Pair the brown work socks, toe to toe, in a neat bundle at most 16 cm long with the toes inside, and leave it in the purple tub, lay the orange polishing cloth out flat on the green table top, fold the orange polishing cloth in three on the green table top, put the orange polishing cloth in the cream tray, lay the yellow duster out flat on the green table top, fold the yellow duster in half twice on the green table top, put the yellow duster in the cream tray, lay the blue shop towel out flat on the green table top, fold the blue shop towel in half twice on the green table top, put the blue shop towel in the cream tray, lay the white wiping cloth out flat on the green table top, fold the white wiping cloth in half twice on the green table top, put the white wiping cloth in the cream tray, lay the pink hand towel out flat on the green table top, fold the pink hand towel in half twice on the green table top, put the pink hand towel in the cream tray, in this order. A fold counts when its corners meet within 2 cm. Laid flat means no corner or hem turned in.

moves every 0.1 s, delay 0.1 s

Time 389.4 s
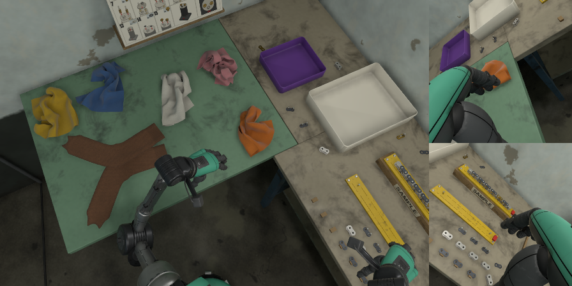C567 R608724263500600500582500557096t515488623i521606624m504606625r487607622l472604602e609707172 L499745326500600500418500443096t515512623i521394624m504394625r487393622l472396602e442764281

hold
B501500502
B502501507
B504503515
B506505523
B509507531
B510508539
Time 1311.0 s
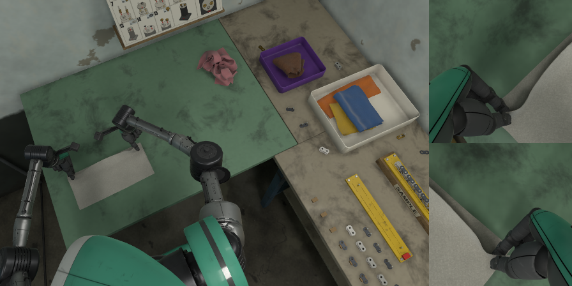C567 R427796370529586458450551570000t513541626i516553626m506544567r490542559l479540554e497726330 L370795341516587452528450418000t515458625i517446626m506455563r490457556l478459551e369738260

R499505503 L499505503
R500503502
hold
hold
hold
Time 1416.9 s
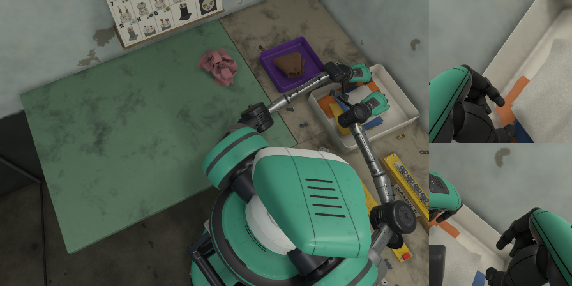C567 R647768401537589526572454552016t515525624i515569625m506543575r490540566l479539560e634744293 L652791439532591525407535492016t515475624i515431625m507456574r490460566l479461559e541766386

L500505500
L500504500
L500504499
L500503499
hold
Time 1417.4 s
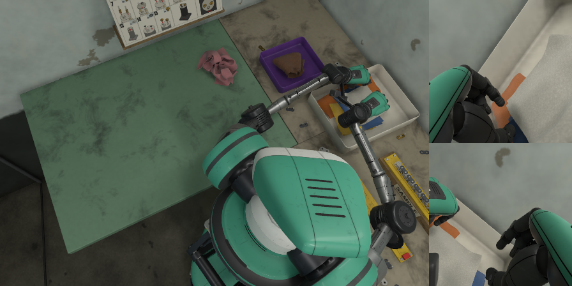C567 R647768401537589526572454552016t515525624i515569625m506543575r490540566l479539560e634744293 L652794439532591525406535492016t515475624i515431625m507456574r490460566l479461559e541767386

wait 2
L501500500
L502500500
L504499500
L504499501
L504499501
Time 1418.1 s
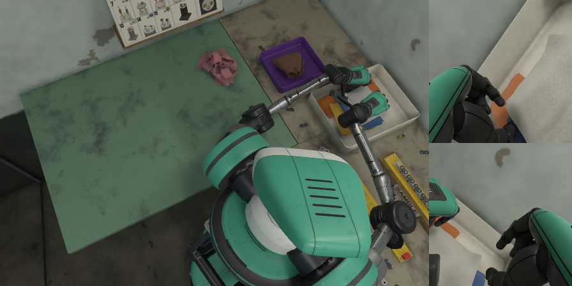C567 R647768401537589526572454552016t515525624i515569625m506543575r490540566l479539560e634744293 L653794439532591525406535492016t515475624i515431625m507456574r490460566l479461559e543766386

L502500501
hold
L500499500
L500495500
L500491500
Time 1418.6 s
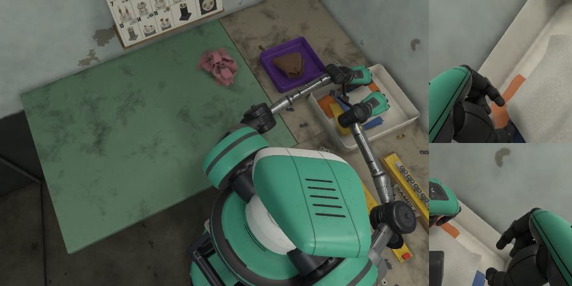C567 R647768401537589526572454552016t515525624i515569625m506543575r490540566l479539560e634744293 L654794440532591525406535492016t515475624i515431625m507456574r490460566l479461559e544765386

L499486500
L499483499499500501500
L498480499495498503500
L496478498491495506500
L492476496488494508500
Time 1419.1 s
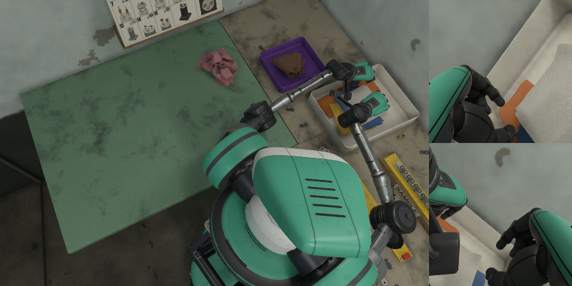C567 R647768401537589526572454552016t515525624i515569625m506543575r490540566l479539560e634744293 L653786439529593522406532489016t515475624i515431625m507456574r490460566l479461559e545762388

L488474494487494509500
L483471493487494508500
L480468492487493508500
L478467490487493508500
L478467489487494508500
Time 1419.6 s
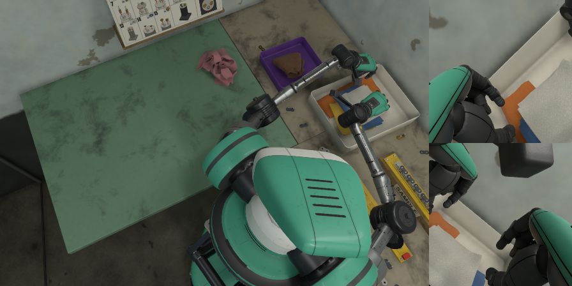C567 R647768401537589526572454552016t515525624i515569625m506543575r490540566l479539560e634744293 L645772435514599503405515473016t515475624i515431625m507456574r490460566l479461559e546756391

L485479492491497506500
L494491497
hold
hold
L500499499
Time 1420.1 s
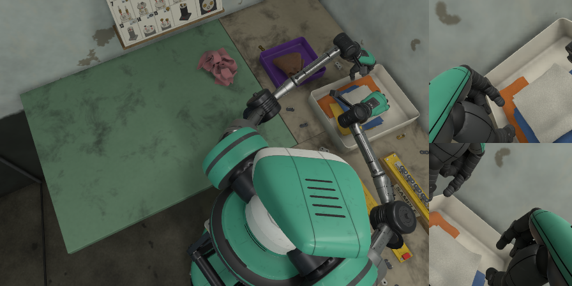C567 R647768401537589526572455552016t515525624i515569625m506543575r490540566l479539560e634745293 L640766433508599494405506468016t515475624i515431625m507456574r490460566l479461559e546754393

L501500500501500499500
L507508503505502497500
L513518506510505494500
L516523507513506492500
L515522507513506491500
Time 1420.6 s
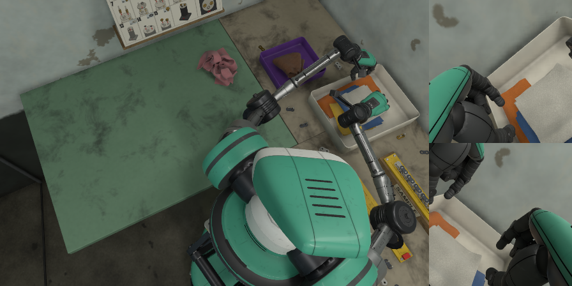C567 R647768401537589526572454552016t515525624i515569625m506543575r490540566l479539560e634745293 L643770434513599502405513473016t515475624i515431625m507456574r490460566l479461559e545757391

L513520505513506491500
L511519504513507492500
L508519503513507492500
L506519503512506492500
L504518502508503494500
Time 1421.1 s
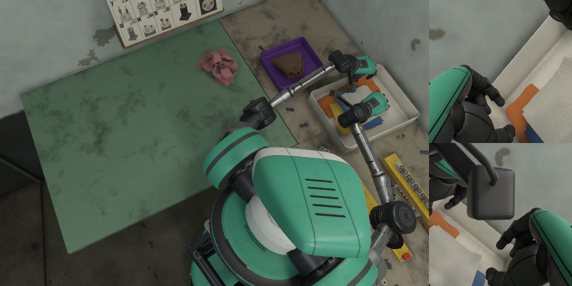C567 R647768401537589526572455552016t515525624i515569625m506543575r490540566l479539560e634744293 L650780438528594521405531489016t515475624i515431625m507456574r490460566l479461559e541764388

L503517502504501497500
L502516501
L501515502
L501514501
L500512501
